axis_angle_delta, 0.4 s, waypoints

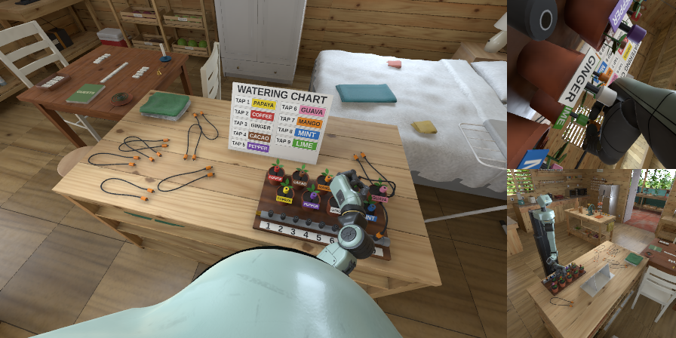R 588 -237 956, 78 -60 -17, 61 79 2, 2, tips 20 40 129, 26 67 131, 8 54 75, -13 51 67. Base. Camera 102 18 1548, 59 15 -79, 25 -97 0

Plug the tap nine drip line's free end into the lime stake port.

position: 0.1 0.0 0.1; rotation: 0.95 -0.30 0.10 0.5; gripper: 1.3; thumb: 0.1 -0.9 0.0; index: -0.1 1.0 0.0; middle: 0.0 -0.1 0.6; ring: 0.0 -0.2 0.6
base: 0.0 0.0 0.0
